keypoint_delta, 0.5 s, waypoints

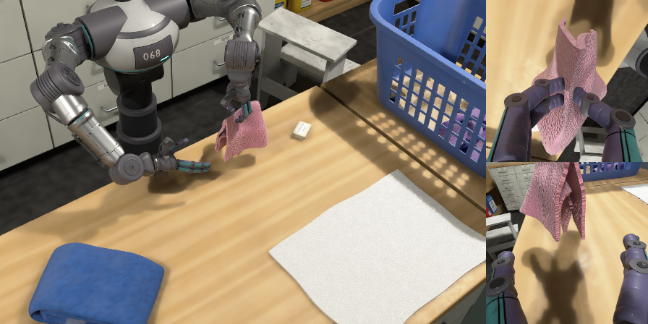R -57 987 1001, 82 21 53, 54 0 -84, 83, tips 0 -50 96, 8 49 97, -8 49 97. L 36 926 1066, 0 100 0, -82 0 57, 3, tips 0 8 94, 8 -6 95, -8 -6 95. Camera 1076, 4 71 70, 100 -5 0

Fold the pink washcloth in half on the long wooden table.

R519503512t500499499i500500500m500500500 L507499499508501503491501499t500480487i500515492m500515492
